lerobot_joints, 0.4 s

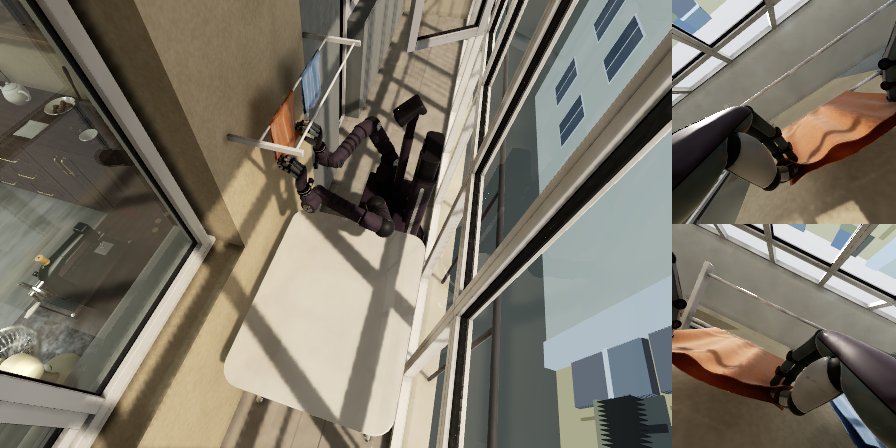R joints -56 36 17 78 -6 -79 -64, 448 296 1323, 76 25 60, -62 -2 79, 0, tips 14 33 141, 22 46 142, 4 46 142, -13 42 136, -27 45 121. L joints -58 -40 -47 107 -49 -56 -3, 446 486 1313, 84 -8 54, 54 -2 -84, 0, tips 15 -34 141, 22 -46 143, 4 -45 141, -13 -42 136, -27 -45 121. Torso joints 212. Camera -69 1380 2304, 17 -54 -83, -95 -30 0
{"right_j1.pos": -55.8, "right_j2.pos": 36.0, "right_j3.pos": 16.6, "right_j4.pos": 77.9, "right_j5.pos": -5.8, "right_j6.pos": -79.2, "right_j7.pos": -64.4, "right_grip.pos": 0, "right_thumb_x.pos": 14.1, "right_thumb_y.pos": 33.3, "right_thumb_z.pos": 140.8, "right_index_x.pos": 22.0, "right_index_y.pos": 45.5, "right_index_z.pos": 142.0, "right_middle_x.pos": 3.9, "right_middle_y.pos": 46.5, "right_middle_z.pos": 141.6, "right_ring_x.pos": -12.6, "right_ring_y.pos": 42.1, "right_ring_z.pos": 136.2, "right_little_x.pos": -27.3, "right_little_y.pos": 44.5, "right_little_z.pos": 120.8, "left_j1.pos": -57.7, "left_j2.pos": -39.6, "left_j3.pos": -47.1, "left_j4.pos": 107.3, "left_j5.pos": -49.2, "left_j6.pos": -55.6, "left_j7.pos": -3.5, "left_grip.pos": 0, "left_thumb_x.pos": 14.9, "left_thumb_y.pos": -33.7, "left_thumb_z.pos": 141.0, "left_index_x.pos": 21.9, "left_index_y.pos": -46.5, "left_index_z.pos": 142.8, "left_middle_x.pos": 4.1, "left_middle_y.pos": -45.2, "left_middle_z.pos": 140.9, "left_ring_x.pos": -12.5, "left_ring_y.pos": -42.1, "left_ring_z.pos": 136.2, "left_little_x.pos": -27.3, "left_little_y.pos": -44.5, "left_little_z.pos": 120.8, "t1.pos": 212.2}

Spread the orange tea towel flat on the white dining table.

{"right_j1.pos": -55.8, "right_j2.pos": 36.0, "right_j3.pos": 16.6, "right_j4.pos": 78.0, "right_j5.pos": -5.7, "right_j6.pos": -79.2, "right_j7.pos": -64.4, "right_grip.pos": 0, "right_thumb_x.pos": 16.1, "right_thumb_y.pos": 53.9, "right_thumb_z.pos": 133.4, "right_index_x.pos": 19.7, "right_index_y.pos": 33.6, "right_index_z.pos": 135.8, "right_middle_x.pos": 3.9, "right_middle_y.pos": 41.9, "right_middle_z.pos": 138.5, "right_ring_x.pos": -12.6, "right_ring_y.pos": 42.0, "right_ring_z.pos": 136.2, "right_little_x.pos": -27.3, "right_little_y.pos": 44.4, "right_little_z.pos": 120.8, "left_j1.pos": -57.7, "left_j2.pos": -39.6, "left_j3.pos": -47.1, "left_j4.pos": 107.3, "left_j5.pos": -49.2, "left_j6.pos": -55.6, "left_j7.pos": -3.5, "left_grip.pos": 0, "left_thumb_x.pos": 16.8, "left_thumb_y.pos": -54.7, "left_thumb_z.pos": 133.7, "left_index_x.pos": 18.9, "left_index_y.pos": -33.1, "left_index_z.pos": 136.5, "left_middle_x.pos": 4.1, "left_middle_y.pos": -41.1, "left_middle_z.pos": 138.5, "left_ring_x.pos": -12.5, "left_ring_y.pos": -42.0, "left_ring_z.pos": 136.2, "left_little_x.pos": -27.3, "left_little_y.pos": -44.4, "left_little_z.pos": 120.8, "t1.pos": 212.2}
